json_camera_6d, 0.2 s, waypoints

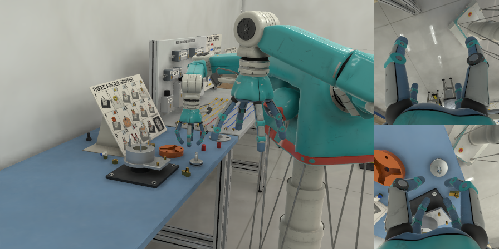R 11 62 1442, -3 97 26, -11 26 -96, 55, tips 0 -39 123, 29 0 124, 0 29 124, -29 0 124. L 128 22 812, -3 96 26, -16 -27 95, 126, tips 0 73 123, 73 0 123, 0 -73 123, -73 0 123. Base. Camera 536, 3 -96 -26
{"right": {"position": [0.011, 0.062, 1.442], "rotation": [0.994, 0.060, -0.096, -0.109, 0.255, -0.961], "gripper": 0.055, "thumb": [0.000, -0.039, 0.123], "index": [0.029, 0.000, 0.124], "middle": [0.000, 0.029, 0.124], "ring": [-0.029, 0.000, 0.124]}, "left": {"position": [0.128, 0.022, 0.812], "rotation": [-0.986, 0.015, -0.165, -0.163, -0.266, 0.950], "gripper": 0.126, "thumb": [0.000, 0.073, 0.123], "index": [0.073, 0.000, 0.123], "middle": [0.000, -0.073, 0.123], "ring": [-0.073, 0.000, 0.123]}, "base": [0.000, 0.000, 0.000]}

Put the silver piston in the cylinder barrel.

{"right": {"position": [0.030, 0.079, 1.457], "rotation": [0.994, 0.059, -0.097, -0.109, 0.255, -0.961], "gripper": 0.039, "thumb": [0.000, -0.027, 0.123], "index": [0.024, 0.000, 0.124], "middle": [0.000, 0.024, 0.124], "ring": [-0.024, 0.000, 0.124]}, "left": {"position": [0.128, 0.022, 0.812], "rotation": [-0.986, 0.015, -0.165, -0.163, -0.266, 0.950], "gripper": 0.126, "thumb": [0.000, 0.073, 0.123], "index": [0.073, 0.000, 0.123], "middle": [0.000, -0.073, 0.123], "ring": [-0.073, 0.000, 0.123]}, "base": [0.000, 0.000, 0.000]}
